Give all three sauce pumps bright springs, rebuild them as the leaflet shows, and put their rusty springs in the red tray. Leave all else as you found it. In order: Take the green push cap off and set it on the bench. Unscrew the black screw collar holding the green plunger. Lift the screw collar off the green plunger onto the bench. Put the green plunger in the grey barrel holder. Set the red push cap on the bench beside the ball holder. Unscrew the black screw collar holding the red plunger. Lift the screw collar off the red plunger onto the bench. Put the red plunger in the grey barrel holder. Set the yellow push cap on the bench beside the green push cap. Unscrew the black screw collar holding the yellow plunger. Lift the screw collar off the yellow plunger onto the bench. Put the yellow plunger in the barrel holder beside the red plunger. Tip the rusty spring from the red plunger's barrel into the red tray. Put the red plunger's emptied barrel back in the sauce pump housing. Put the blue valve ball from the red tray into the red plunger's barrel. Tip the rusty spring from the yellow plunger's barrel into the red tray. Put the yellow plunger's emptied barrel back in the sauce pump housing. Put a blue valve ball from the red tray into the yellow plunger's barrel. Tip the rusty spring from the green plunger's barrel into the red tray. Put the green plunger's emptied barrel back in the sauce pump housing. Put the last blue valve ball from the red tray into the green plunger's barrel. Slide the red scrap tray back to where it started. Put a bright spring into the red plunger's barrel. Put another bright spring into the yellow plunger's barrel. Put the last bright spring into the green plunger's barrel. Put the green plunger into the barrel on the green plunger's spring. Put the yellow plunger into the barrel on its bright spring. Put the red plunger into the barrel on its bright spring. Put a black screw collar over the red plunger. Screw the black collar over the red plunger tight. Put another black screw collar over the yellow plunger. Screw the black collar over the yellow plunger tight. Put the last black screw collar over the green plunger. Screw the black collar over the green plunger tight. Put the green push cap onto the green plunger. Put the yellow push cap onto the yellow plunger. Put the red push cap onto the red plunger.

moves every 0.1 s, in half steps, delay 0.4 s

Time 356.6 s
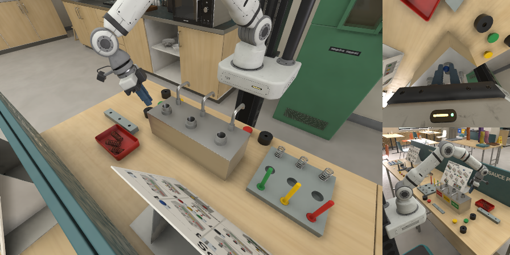C545 R464596381540592497498504600014e508492423

R518514505500510496500
R508520503
R503526501
R502526499
R500514500
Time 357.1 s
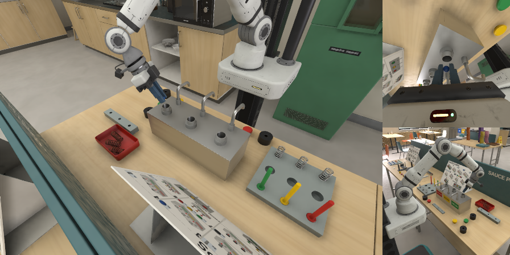C545 R475596383546588490517502599014e510488426

R500504500
hold
hold
R500500500500500500516
hold
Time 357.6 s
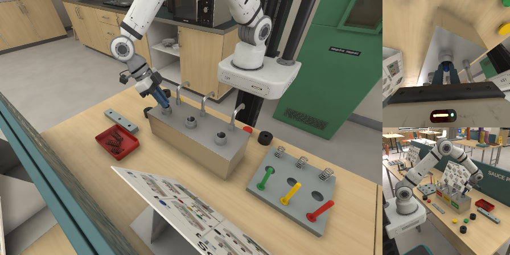C545 R476601383547587489519502598014e509490425

hold
hold
hold
hold
hold
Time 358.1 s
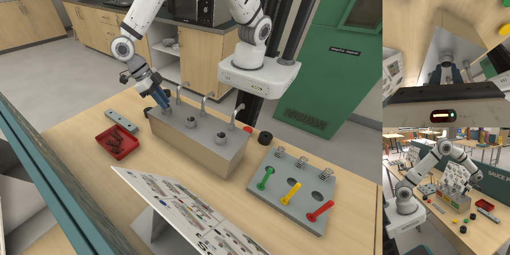C545 R476601383547588489519502598029e508490425

hold
hold
hold
hold
hold
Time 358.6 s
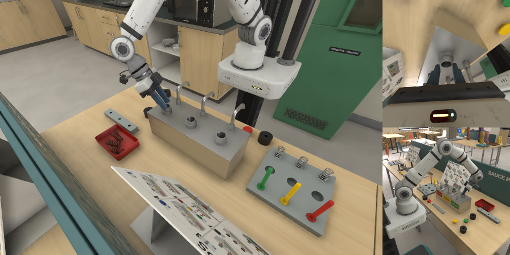C545 R476601383547588489519502598030e508490425

hold
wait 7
R493486499501502502500
R484476495503506505500
R468486489504512512500
R452502484505516515500
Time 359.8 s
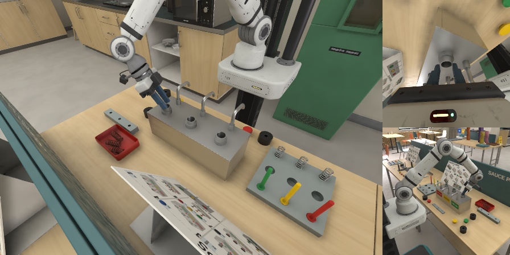C545 R476601383547588489519502598030e508490425

R445512483506520517500
R443514479508520521500
R446516480508520521500
R445516478508522521500
R441516480508522521500
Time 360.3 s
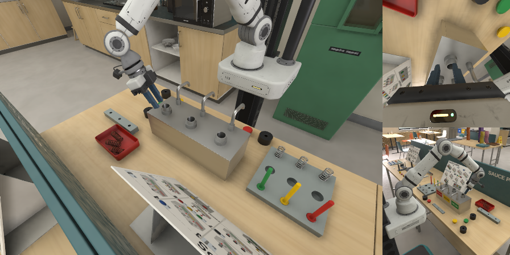C545 R466600380536592487531501595030e508490424

R443516479508520521500
R447520479507518519500
R454528483506518517500
R463542489506518517500
R472554494507516514500
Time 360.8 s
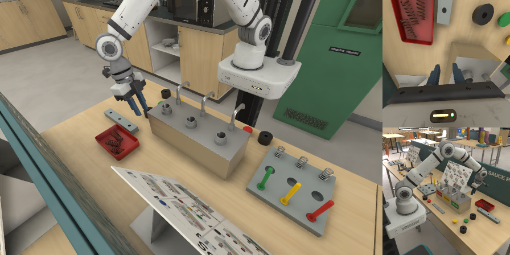C545 R452604375518598490547501588030e506494421

R480564496505512511500
R486570498504510509500
R490564498504508507500
R495554498503506505500
R497546499
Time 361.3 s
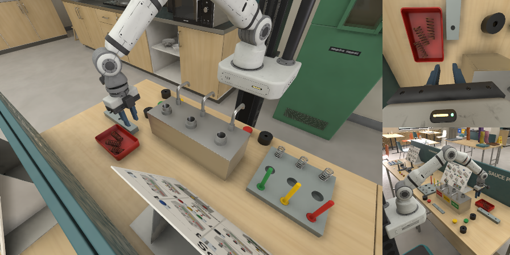C545 R441616371502600495561503579030e501504415

R501542502
R502536504
R501530502
R499518503
hold
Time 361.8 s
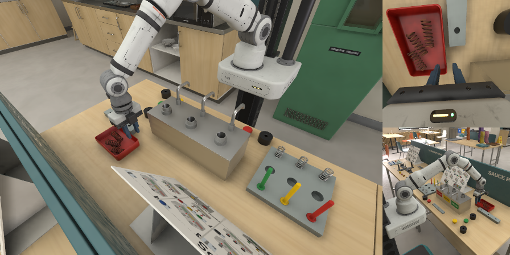C545 R440630371498600497564504577030e499512412

R500498500
hold
hold
hold
R500498500500500500470
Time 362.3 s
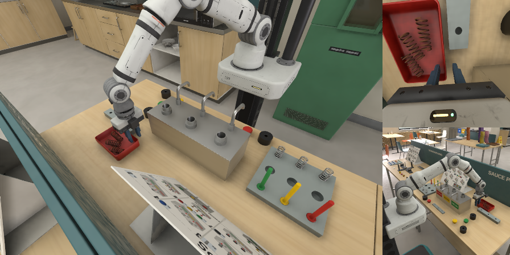C545 R440636371498600497564504577030e497515411

R497500499
R489500501
R483500506
R478500509
R475502508
R473502509
R473502509
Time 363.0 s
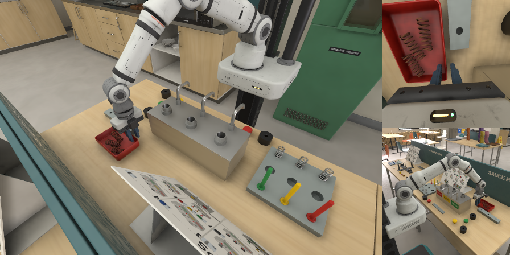C545 R439635371498600497564504577016e496516411

R474502511
R474502511
R474502511
R474502511
R476502510
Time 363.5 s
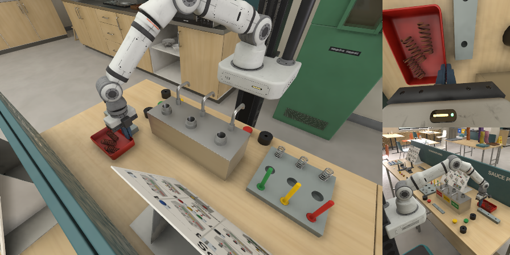C545 R431635373498600497564504577002e493520413

R475502508
R472502507
R473502509
R474502511
R475502512
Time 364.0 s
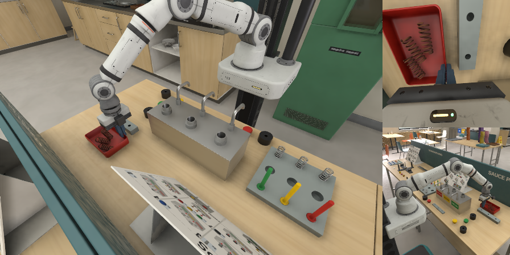C545 R425635376498600497564504577002e490524415

R476500510
R476500510
R475500508
R473502509
R474502511
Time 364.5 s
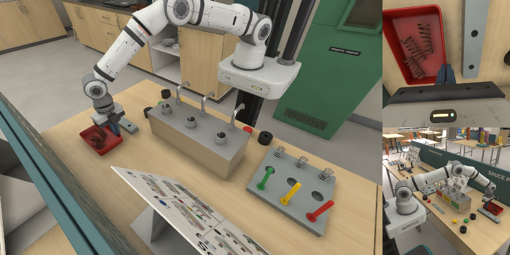C545 R417635379498600497564504577002e487529417

R476500510
R476502510
R474502511
R476502510
R479502508
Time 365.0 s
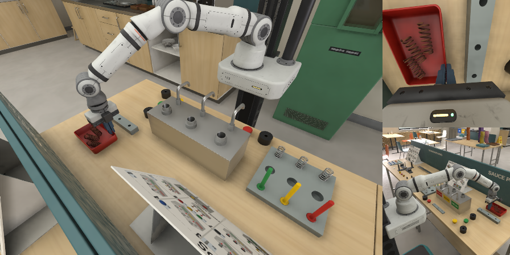C545 R410635381498600497564504577002e484536419

R483502506
R487502504
hold
hold
hold
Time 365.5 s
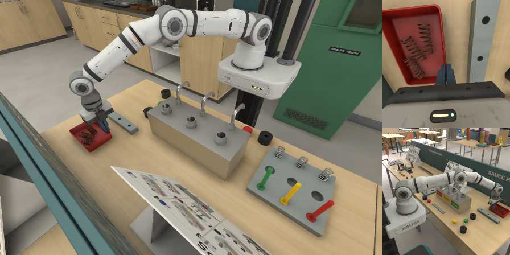C545 R405635383498600497564504577002e482541421

R497502504
R494502505
R492502506
R492504506
hold
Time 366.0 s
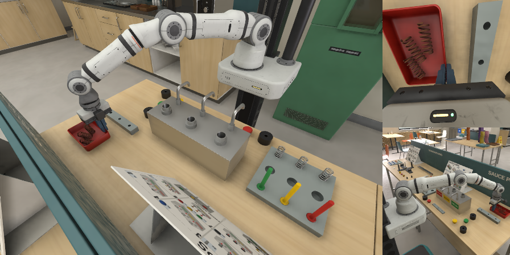C545 R403635384498600497564504577002e481544421

hold
hold
R499504503500500500528
hold
hold
R500498500
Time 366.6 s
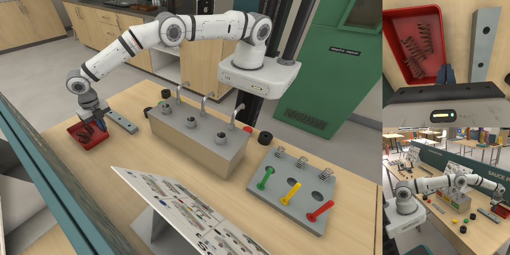C545 R401635385498600497564504577002e481546422

hold
hold
hold
hold
R499480498
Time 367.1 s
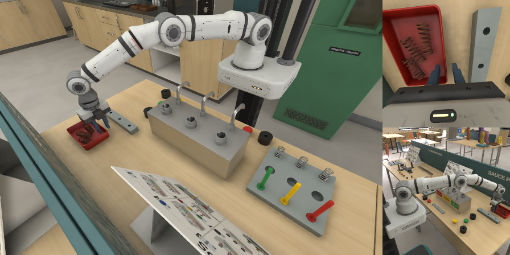C545 R401636385498600497564504577030e481546422

R499462498
R508448498
R521444497500496500500
R539438489500490500500
R561438483502486499500
R577436480502482499500
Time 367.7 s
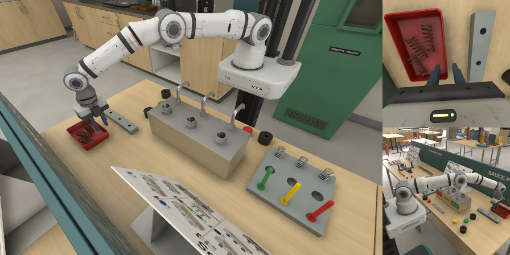C545 R402629385498600497564504577030e482541422

R585436478500480500500
R587436477500480500500
R587436477499482498500
R586436475499482498500
R585438474502480499500
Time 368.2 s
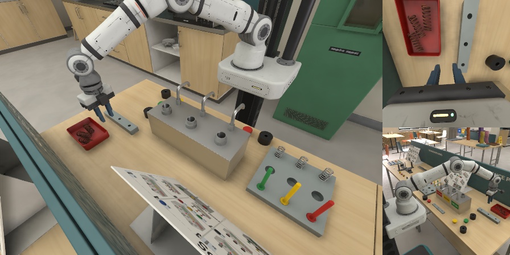C545 R416614381498600497554504584030e489520421

R586446471502480499500
R587458468499478498512
R589466467499478498500
R590472466501478497500
R594482465502476499500
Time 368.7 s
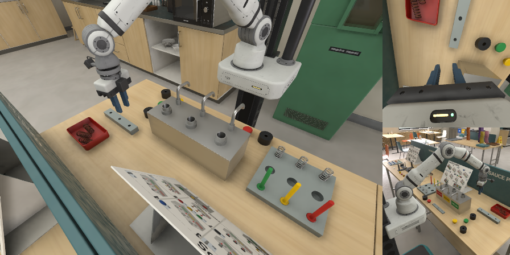C545 R439597374498600497538504592030e505496420

R596490464500476500500
R599492465499476498500
R599494465499476498500
R599498462500476500500
R600500459500474500500
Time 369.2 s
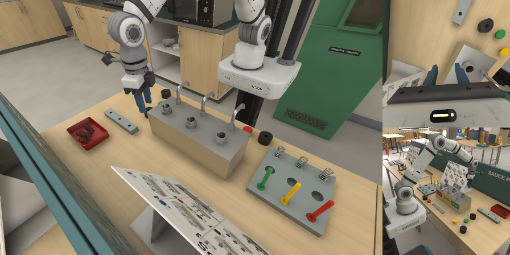C545 R466590364499600496515504599042e524482418

R600500459499474498500
R599498460499476498500
R598496458499476498500
R598496458500476500500
R596498459500476500500
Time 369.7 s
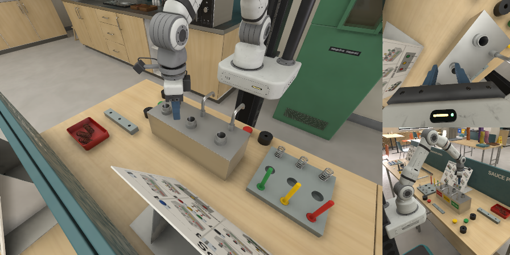C545 R491589354500600496494504600042e535477416

R597500461499474498500
R597502466501474497500
R594502469500476500500
R593508476500476500500
R593514485499476498500
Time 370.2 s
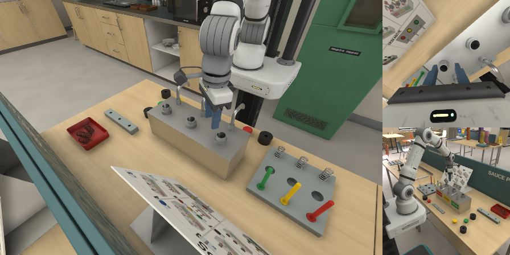C545 R520589342501600496469504595042e549475411

R593524494499476498500
R593530503499476498500
R595536516500476500500
R592540524500476500500
R590544529499476498500
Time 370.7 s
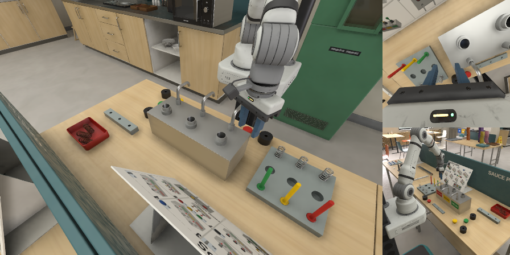C545 R545592336502600497448504585042e560475408

R586546529499476498500
R576550527500480500500
R560552522500486500500
R541550515501490497500
R525546510501494497500
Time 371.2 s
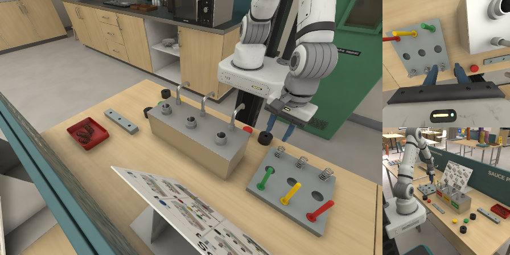C545 R570604342503600497430504571042e571476406

R513546505500496500500
R508550503
R503550501
R499546498
R497536499
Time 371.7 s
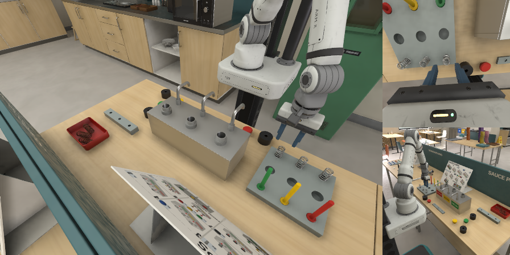C545 R581617346503600498424504565042e577482399

R498526501
R501512502
R500504500
R500500500
hold
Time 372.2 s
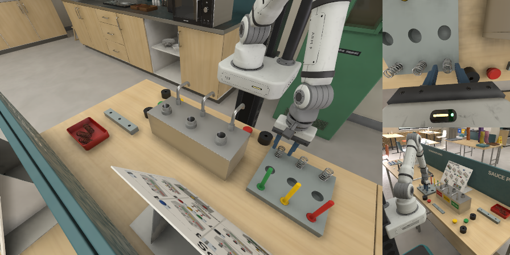C545 R581628346503600498424504564042e577488392

R500500500500500500492
R499500503
R500500504500500500488
R499500503
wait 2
R500500500500500500487
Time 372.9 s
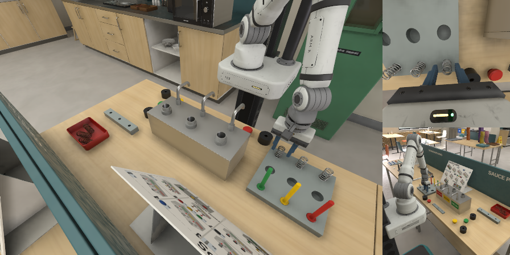C545 R581629346503600497424504564033e577489391

hold
hold
hold
R500500500500500500492
hold
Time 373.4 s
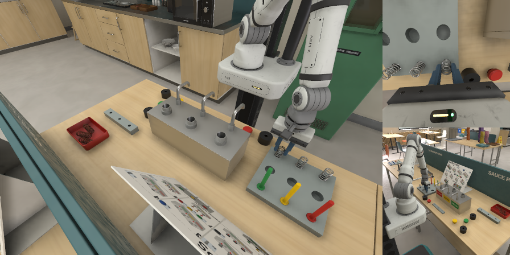C545 R581629346503600497424504564023e577489391

hold
R501488502
R501476502
R501470502
R500466500
R499454498
R495440498
R485430496
R472426489
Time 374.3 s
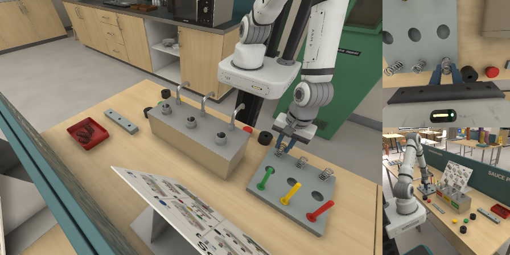C545 R581624347503600497424504564023e577485395

R456426479
R443430470
R435432467
R429436470
R424444477500500500500
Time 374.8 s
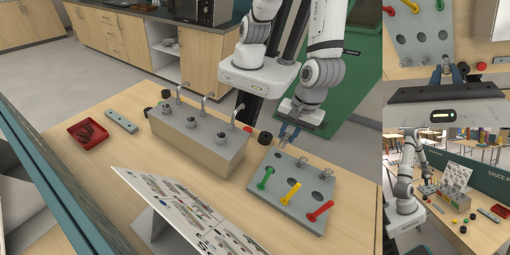C545 R576607345503600497424504564023e573476406

R419454489
R414466498
R411476506
R407484515
R405490520
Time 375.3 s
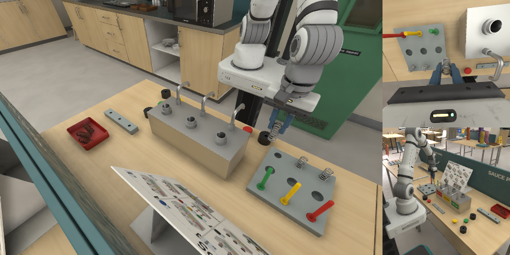C545 R557590338504600497424504564023e564473411

R414494520
R430500517
R455504513
R475508508
R488512504
